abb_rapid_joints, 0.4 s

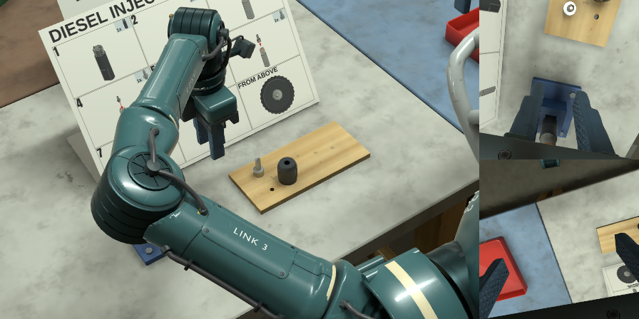R joints 144 31 -91 88 -42 115 -112, 327 -131 367, 0 0 -100, 0 100 0, 110. L joints 127 40 -120 89 -63 87 -45, 494 234 134, 0 1 -100, -100 -7 0, 30. Torso joints 257. Base. Camera -317 545 978, 64 -28 -71, -47 -88 -7
T_ROB_R: MoveAbsJ [143.6,31.0,-91.3,87.9,-41.8,115.3,-112.3], vmax, fine, tool0;
T_ROB_R: g_MoveTo 110.0;
T_ROB_L: MoveAbsJ [126.6,40.0,-120.1,89.3,-63.2,86.5,-45.2], vmax, fine, tool0;
T_ROB_L: g_MoveTo 30.3;
Set_torso [256.8];
Set_base [0.0,0.0,0.0];

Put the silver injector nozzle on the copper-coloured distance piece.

T_ROB_R: MoveAbsJ [143.6,31.0,-91.3,87.9,-41.8,115.2,-112.2], vmax, fine, tool0;
T_ROB_L: MoveAbsJ [123.3,31.4,-118.6,87.6,-61.7,82.7,-39.0], vmax, fine, tool0;
Set_base [-0.1,0.0,0.0];
